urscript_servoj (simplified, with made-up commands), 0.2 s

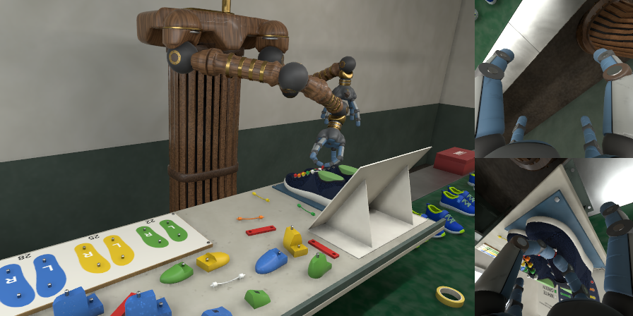R joints -28 86 -111 75 87 -102 93, 464 243 77, 21 -52 -83, 97 22 11, 5, tips 0 -12 163, 120 0 175, -1 13 163, -121 0 174. L joints -56 -66 102 135 80 -115 97, 266 605 220, 0 0 -100, 0 -100 0, 195, tips 0 110 179, 110 0 179, 0 -110 179, -110 0 179. Torso joints 493. Base. Camera 1336 -947 557, -74 60 -31, 62 79 4
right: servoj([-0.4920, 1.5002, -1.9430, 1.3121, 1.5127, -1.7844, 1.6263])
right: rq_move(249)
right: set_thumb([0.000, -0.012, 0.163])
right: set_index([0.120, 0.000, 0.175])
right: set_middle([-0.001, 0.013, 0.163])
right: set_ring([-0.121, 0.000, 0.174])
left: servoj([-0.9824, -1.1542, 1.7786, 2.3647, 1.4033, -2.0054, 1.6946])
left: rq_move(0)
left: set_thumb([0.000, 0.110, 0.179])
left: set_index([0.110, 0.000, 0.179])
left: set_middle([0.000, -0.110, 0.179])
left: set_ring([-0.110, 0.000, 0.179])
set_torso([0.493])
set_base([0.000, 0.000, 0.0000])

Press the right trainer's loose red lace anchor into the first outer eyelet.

right: servoj([-0.4893, 1.4945, -1.9464, 1.3110, 1.5074, -1.7796, 1.6251])
right: rq_move(255)
right: set_thumb([0.000, 0.002, 0.151])
right: set_index([0.117, 0.000, 0.177])
right: set_middle([0.000, -0.009, 0.145])
right: set_ring([-0.116, 0.000, 0.177])
left: servoj([-0.9839, -1.1545, 1.7789, 2.3640, 1.4037, -2.0056, 1.6956])
set_base([0.000, 0.000, 0.0001])
